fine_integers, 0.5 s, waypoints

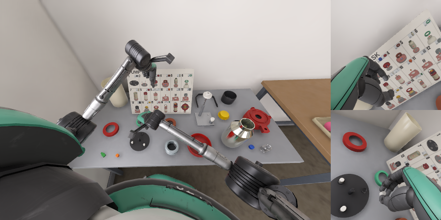R 355 243 797, 2 2 -100, 54 84 3, 3, tips 15 39 124, 24 58 125, 6 55 125, -10 42 56, -22 42 51. L 518 239 984, 0 -1 -100, -96 -27 1, 12, tips 15 -28 125, 15 -66 125, 6 -44 74, -10 -40 66, -22 -39 59. Base. Head 19 48. Camera 105 26 1343, 58 22 -79, 32 -95 -2
35550,24306,79686,8720,30000,369,262,1512,3891,12424,2408,5808,12529,626,5498,12491,-1042,4239,5604,-2179,4151,5113,51827,23942,98350,24981,-18876,50,1239,1504,-2753,12455,1507,-6630,12501,642,-4355,7403,-1012,-4022,6578,-2173,-3896,5933,0,0,0,3302,8392

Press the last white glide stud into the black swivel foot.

33823,27415,74500,6487,30592,551,0,1590,4750,12131,2292,5133,12328,588,5230,12317,-1067,4238,5612,-2132,4151,5099,51855,23944,98352,24975,-18877,53,1206,1551,-2805,12399,1489,-6592,12496,635,-4368,7427,-1014,-4026,6576,-2149,-3889,5936,-5,8,-3,3302,8388
